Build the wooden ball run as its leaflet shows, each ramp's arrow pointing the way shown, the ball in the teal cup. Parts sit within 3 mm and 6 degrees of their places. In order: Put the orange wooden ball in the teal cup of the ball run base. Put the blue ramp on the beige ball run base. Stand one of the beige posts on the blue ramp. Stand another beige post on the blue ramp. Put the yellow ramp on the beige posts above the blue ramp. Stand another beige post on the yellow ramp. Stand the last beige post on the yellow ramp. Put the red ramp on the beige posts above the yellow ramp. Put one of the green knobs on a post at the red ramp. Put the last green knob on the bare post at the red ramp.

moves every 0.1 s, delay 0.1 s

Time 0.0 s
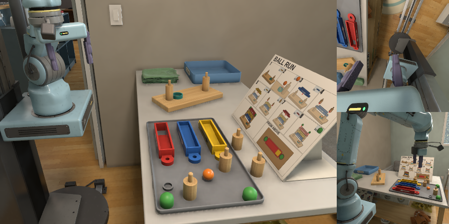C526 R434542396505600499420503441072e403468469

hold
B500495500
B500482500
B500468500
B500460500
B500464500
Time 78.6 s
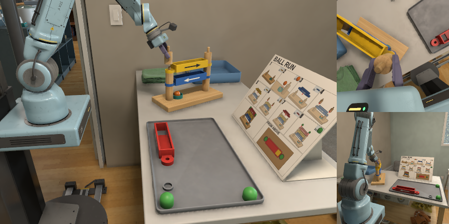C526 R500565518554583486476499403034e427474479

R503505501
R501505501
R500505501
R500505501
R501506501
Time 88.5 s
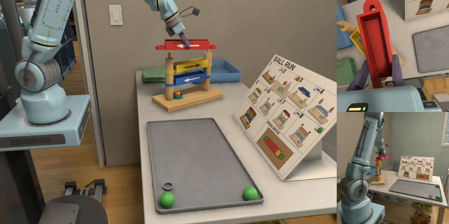C526 R521550514554584509517499401049e433476464

R510494527501481500500
R510495527500481500500
R510503529500482500500
R511512529500485500500
R509516523501490499500
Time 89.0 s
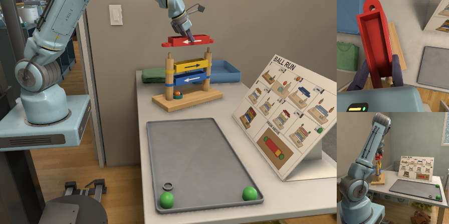C526 R526551529548584526548499413049e446484461

R505514515501494499500
R501507507
hold
hold
hold
hold
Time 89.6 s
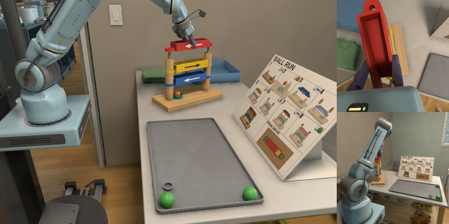C526 R528555533547583529553499415049e449487463

hold
R500501500
R500503500
R499505501500499500500
R499505500
R499505500
R499504500
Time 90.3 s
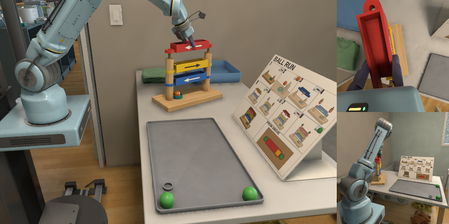C526 R528557533547583529554499416049e450488463

R499504500
R500504500
R500504501
R500504501
R500505500
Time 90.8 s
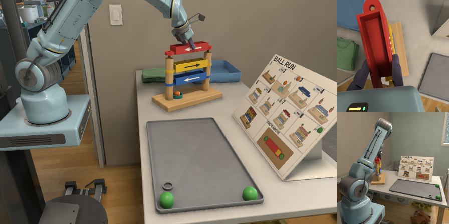C526 R527559533547583529554499416049e451488463

R500505500
R500504500
R500504500
R500505500
R500505500
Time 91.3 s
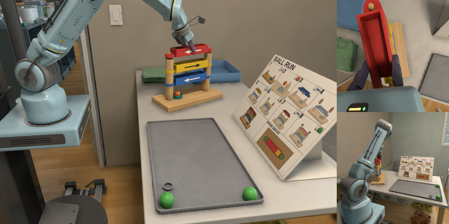C526 R528562533547583529554499416049e451489464

R499504500
hold
hold
R500501499500500500514
R500502499500500500510
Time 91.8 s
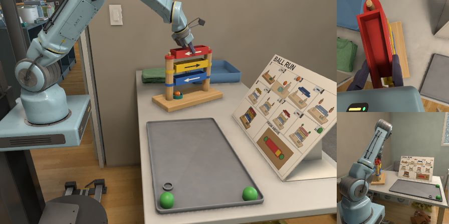C526 R527563533547583529554499416050e452489464

R500501500
hold
hold
R499492499
R496480497500500500491
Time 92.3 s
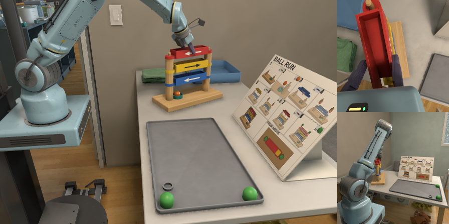C526 R527562533547583529554499416059e451489464

R493470488500504500500
R491465474500509500500
R490474460500513500500
R491492448500516500500
R492505443500518500500
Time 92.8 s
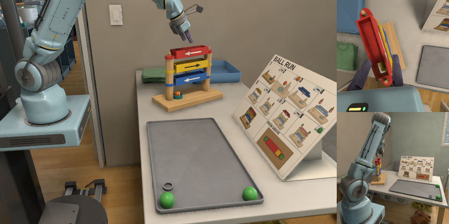C526 R523550517552583521538500407050e437479458

R491508441500518500500
R488507442500518500500
R488507444500518500500
R488508443500518500500
R488508442500518500500
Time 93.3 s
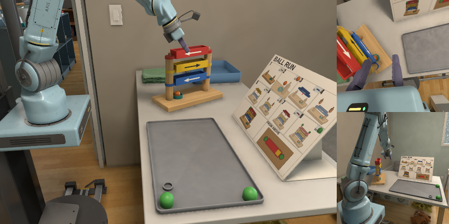C526 R517554485556583503505500400050e423472456

R489510443499517500500
R489512446499515500500
R490514446500514500500
R490514447500513500500
R490515447500512500500
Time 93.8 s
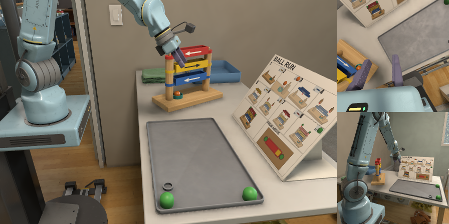C526 R511560455554583487476500403050e418470454

R491517448500510500500
R491520447499509500500
R490521449499507500500
R491521449500505500500
R492522447500505500500e511509480
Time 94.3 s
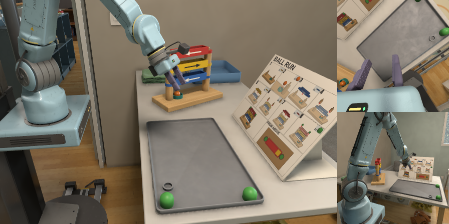C526 R506571427552583478462500408050e421473447

R491523449e513510483
R489524450499502499500e516510487
R488524451500502499500e521511493
R487528447500502500500e527515492
R490528449e526518485
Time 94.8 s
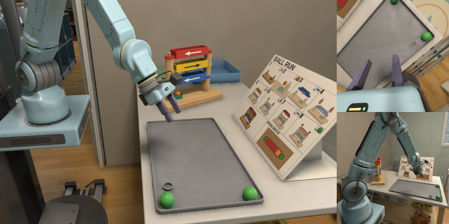C526 R500585399551583476457500410050e431479440

R491527453499501499500e522521478
R492527452499502499500e519523472
R493528450e515525467
R493528454500502500500e513526468
R493529459500503500500
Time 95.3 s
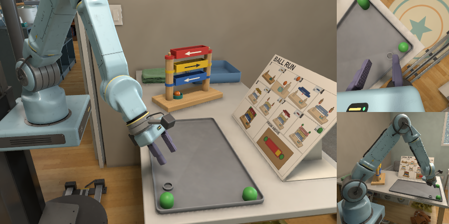C526 R496600374551582474455500411050e441492425

R496525469
R497518481500502500500
R497510490
R499504497
hold
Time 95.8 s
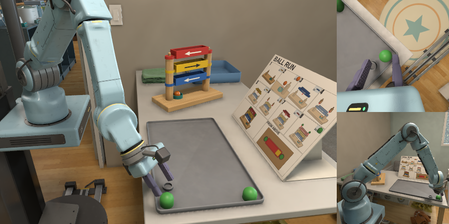C526 R494608364550582472452500412050e444500418

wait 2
R501501500
R504509500
R506518500
R505519500499500499500
R502516501
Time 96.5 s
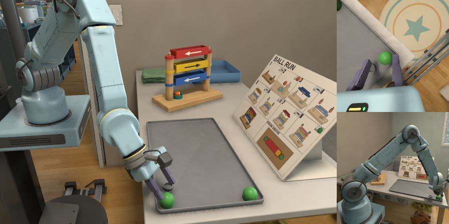C526 R496614364550582472452500412050e450504418

R502510505500500500500
R504505509
R505501510
R505502509500500500492
R503504505
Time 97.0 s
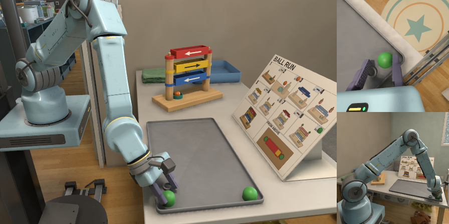C526 R498617367551582472452500412050e454506421

R501506502
R500506500
R500504500
R500502500
hold
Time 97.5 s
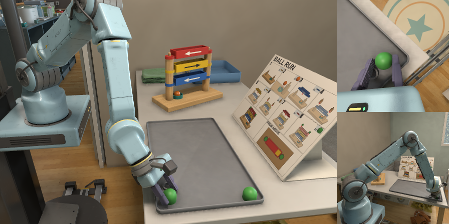C526 R499620368551582472452500412042e455508421

hold
R500500500500500500460
R500499500500500500460
R500499500500500500460
hold
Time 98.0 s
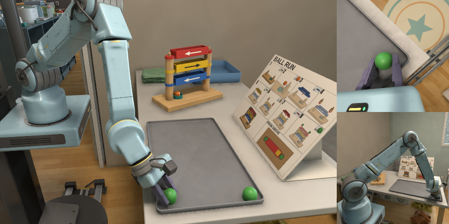C526 R499620368551582472452500412035e455508421

hold
hold
hold
hold
R500488502
R500476506500498500500
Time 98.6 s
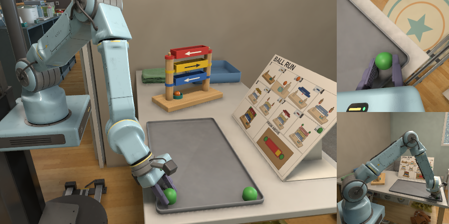C526 R499618368551582472452500412034e454507422

R504470519500493500500
R510470532500488500500
R513471543500486500500e481473515
R513474547500486500500
R515476548500486500500
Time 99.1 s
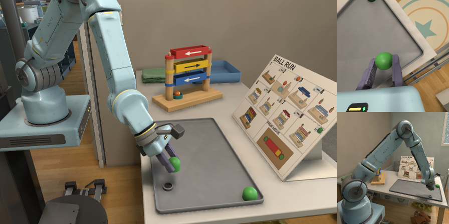C526 R503603384555581481468499405034e446495427

R517475550500486500500
R515475549501487501500
R514475547501487501500
R515474546500486500500
R515473547500486500500
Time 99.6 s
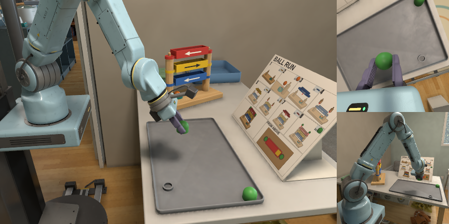C526 R511590410557582496494499400034e439485437

R513476546500487500500
R512477547500486500500
R512476547501486500500
R514474547501487500500
R514475548500488500500
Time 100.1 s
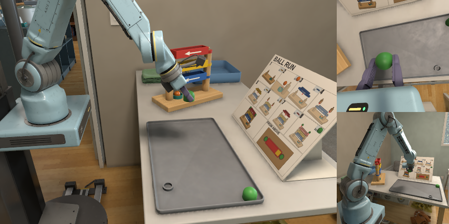C526 R519575438556582512522500402034e434478453

R514476549500489500500
R513479549500491500500
R514481549500492500500
R514482550500492500500
R514484549500493500500
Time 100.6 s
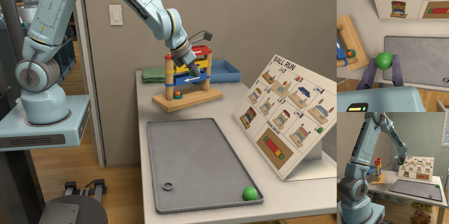C526 R526563465553582522539500408034e432476466

R514486550500494499500
R514487550500495499500
R513488551500496500500
R513490552500497500500
R515491553500498500500
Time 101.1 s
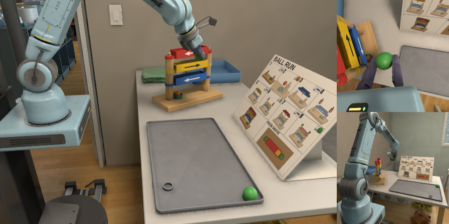C526 R534556493551582526546499411034e435478479

R516491552500498500500
R515491551
R514492552
R514493552500498499500
R515493551
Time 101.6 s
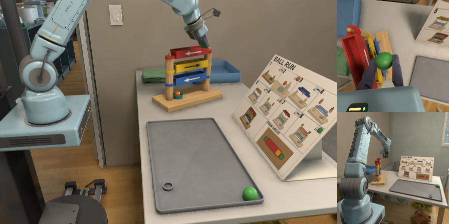C526 R542552521551582528549499413034e439485495

R516493552501498500500e513520526
R515495552e515522525
R514503546500498500500e515524523
R512510541500497499500
R509514527500497499500
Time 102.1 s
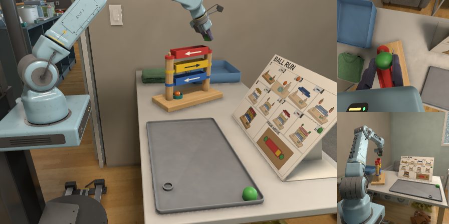C526 R549552547549582530552499415034e447497509

R505513514
R502508506501499500500
hold
hold
hold
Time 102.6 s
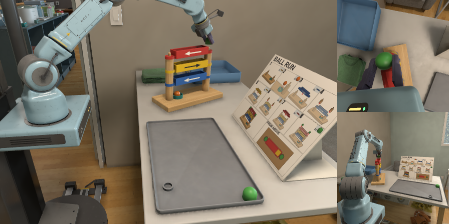C526 R551556551549581531554500416034e449500511

hold
R500500499
R501502498
R502504497
R501505498
R499505499
R498505499
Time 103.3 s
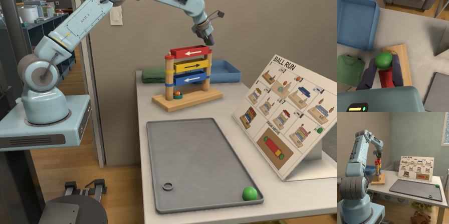C526 R551557550549581531554500416034e450500510

R498505499
R499504499
R499504499
R499505499
R499505500
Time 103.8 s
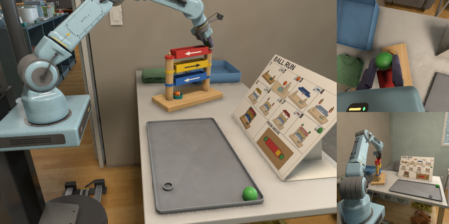C526 R550560550549581531554500416034e449500510

R499506501
R499505500
R499505500
R500504500
R500503500
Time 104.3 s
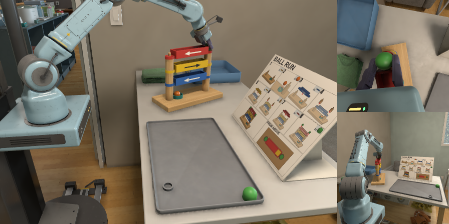C526 R550563550549581531554500416034e450501510

hold
hold
R500500500
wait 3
R500500500500500500514
R500500500500500500510
hold
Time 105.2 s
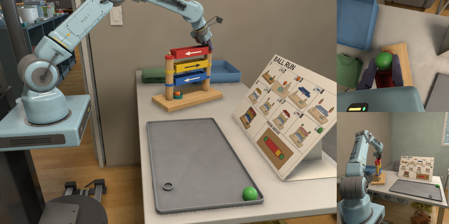C526 R550563550549581531554500416042e450501510

hold
R499497499
R497487497
R496475490500501500505
R496465478499505500500
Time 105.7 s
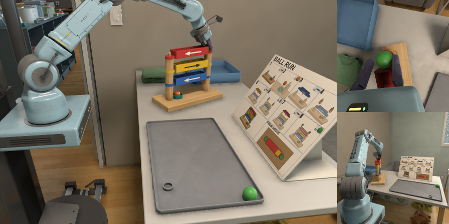C526 R549559549549581531554500416045e448498509

R497466465499508501500
R498482455499508502500
R501499447499507503500
R503506443498505504500
R502506444498504504500
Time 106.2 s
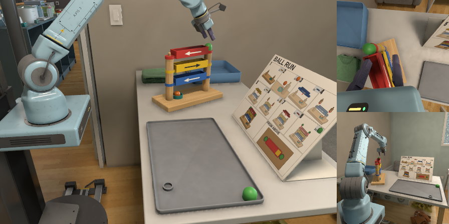C526 R549549526550584523543500410050e444490500

R501508442498505504500
R501510443498505504500
R500509442498504504500
R500507443499504504500
R499508447499505503500
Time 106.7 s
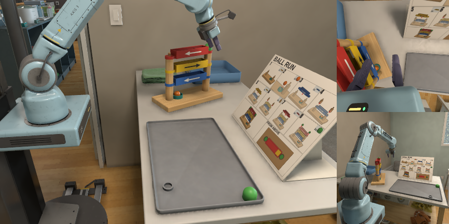C526 R549553498546587517536499407050e447489490

R498511448499505503500
R499513447499504503500
R500513446499505502500
R501514447499505501500
R500514447500505501500e509505473
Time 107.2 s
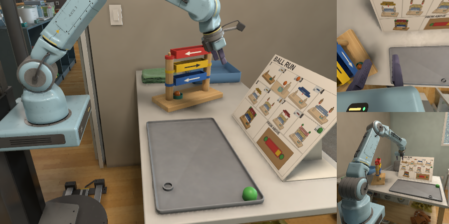C526 R549560466542590511527499404050e452490477

R500515446500505500500
R499516446500504499500
R498519450500504499500
R498523449500505498500
R500526449501505498500
